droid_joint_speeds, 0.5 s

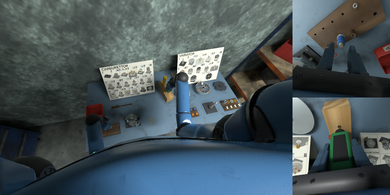R joints 14 6 97 8 -87 -26, 532 -296 159, 31 6 -95, -23 97 -1, 46. L joints 8 -17 108 6 -87 -52, 350 227 81, 10 -10 -99, 70 71 0, 32. Torso joints 844. Base. Camera 93 -13 930, 45 -9 -89, -20 -98 0

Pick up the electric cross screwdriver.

[0.03, 0.03, 0.24, 0.04, -0.25, 0.02, 0.66, 0.00, 0.00, 0.00, 0.00, 0.00, 0.00, 0.66, 0.000, 0.000, 0.000, 0.000]
